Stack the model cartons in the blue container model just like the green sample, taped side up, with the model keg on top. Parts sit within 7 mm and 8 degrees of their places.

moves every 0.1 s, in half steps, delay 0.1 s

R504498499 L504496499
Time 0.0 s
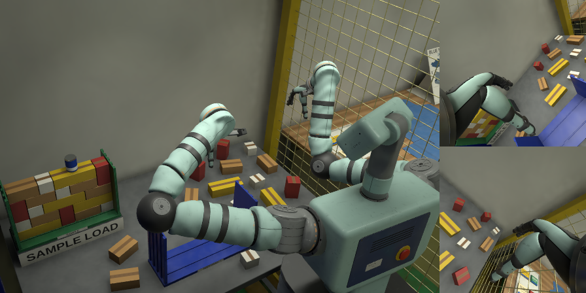C535 R580698601500600500456500590080t513490603i518589604m503590605e597715542 L499694521500600500545500411081t513510603i518411604m503410605e476673437

B500500503
B500501513
R502496498 B501503525
B501504537
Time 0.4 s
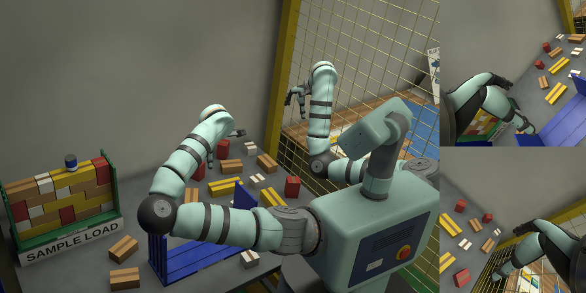C535 R576698600500600500453500588080t513490603i518589604m503590605e596715542 L498694518500600500547500412081t513510603i518411604m503410605e476673435

B501505548
B501507557
B502508564
B502508569
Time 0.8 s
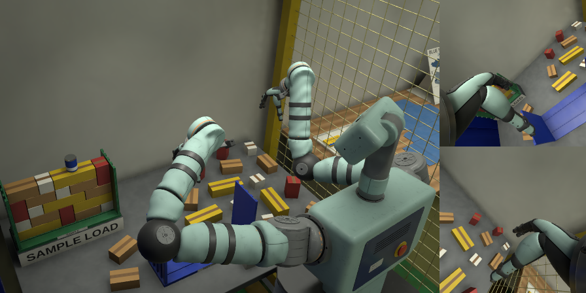C535 R552698593500600500440500580080t513490603i518589604m503590605e582715539 L487694500500600500560500420081t513510603i518411604m503410605e479673416

B501508573
B501508575
B502508574
B502508570
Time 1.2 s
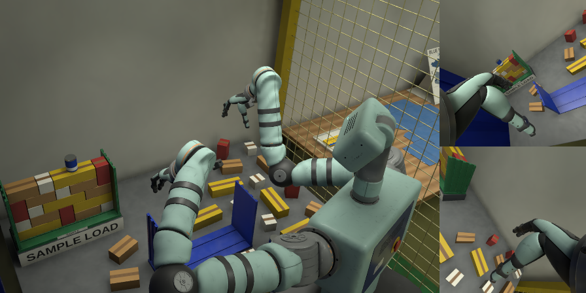C535 R521698576500600500423500564080t513490603i518589604m503590605e562715531 L479694470500600500577500436081t513510603i518411604m503410605e489673388

B501507565
B501506559
B501505550
B501505539
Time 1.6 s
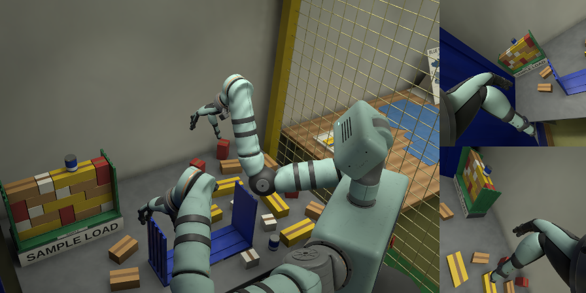C535 R498698556500600500412500548080t513490603i518589604m503590605e546715520 L477694444500600500588500452081t513510603i518411604m503410605e504673365

B501503527
B501501515
hold
hold
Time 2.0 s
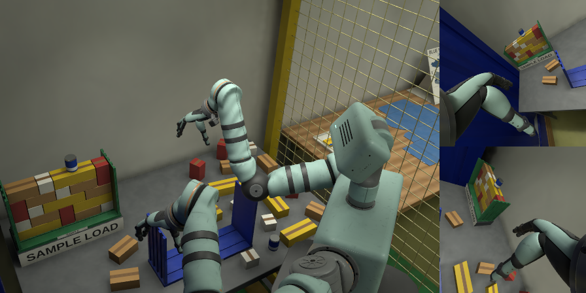C535 R490698548500600500409500542080t513490603i518589604m503590605e540715514 L477694435500600500591500459081t513510603i518411604m503410605e511673356

hold
hold
hold
L502498498
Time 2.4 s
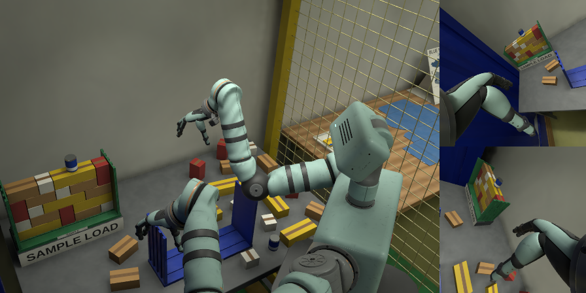C535 R490698548500600500409500542080t513490603i518589604m503590605e540715514 L477694436500600500591500458081t513510603i518411604m503410605e512673356

hold
hold
hold
hold
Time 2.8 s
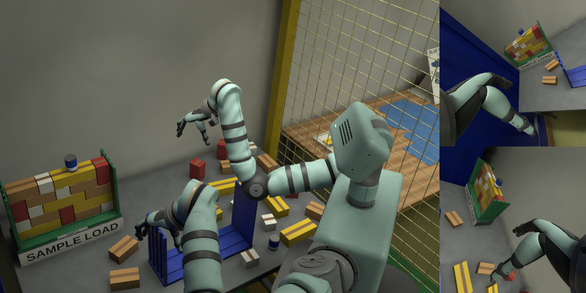C535 R490698548500600500409500542080t513490603i518589604m503590605e540715514 L477694435500600500591500458081t513510603i518411604m503410605e512673356

R504494501
R500482498503500505500
R495458495508498511500
R491430491513496518500e495482532
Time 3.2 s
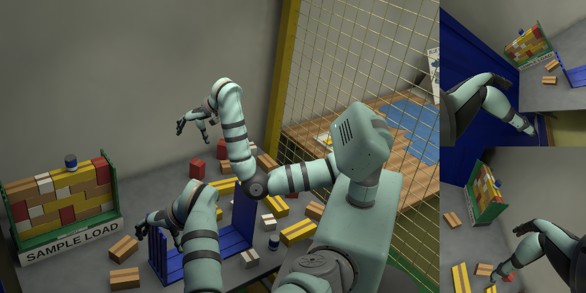C535 R490695548498600502409497542080t513490603i518589604m503590605e540714514 L477694435500600500591500458081t513510603i518411604m503410605e512673356

R489406482521494524500e495472546
R489390470526492528500e494464552
R491382454528488531500e497454560
R496386439532484529500e500446567
